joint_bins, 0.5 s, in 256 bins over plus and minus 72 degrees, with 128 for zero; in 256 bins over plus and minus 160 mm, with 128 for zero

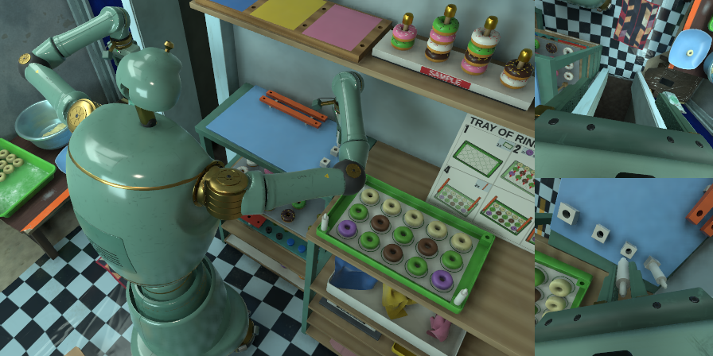R joints 90 46 -62 84 129 -135 134, 583 -312 98, 0 0 -100, 75 66 0, 17. L joints 141 84 -109 117 149 -131 80, 407 421 169, 0 0 -100, 1 100 0, 110. Torso joints 217. Base. Camera -355 -700 1105, 51 38 -77, 56 -83 -3

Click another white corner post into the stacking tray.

121 152 134 138 129 132 109 21 128 128 128 128 128 128 128 255 128 128 128 128
